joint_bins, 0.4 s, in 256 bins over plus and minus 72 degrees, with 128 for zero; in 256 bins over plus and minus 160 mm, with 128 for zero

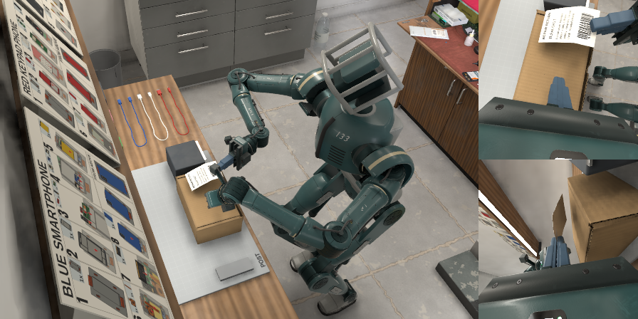R joints 74 47 -90 132 -17 -61 2, 501 -60 131, 91 41 0, 0 0 -100, 0. L joints 89 31 -72 78 -74 80 -43, 550 60 125, 6 -55 -83, -100 0 -7, 0. Torso joints 303. Base. Camera 889 973 1359, -28 -62 -73, -92 38 3

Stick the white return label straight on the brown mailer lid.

130 109 128 117 131 120 125 0 134 122 125 116 114 122 122 0 125 128 128 128
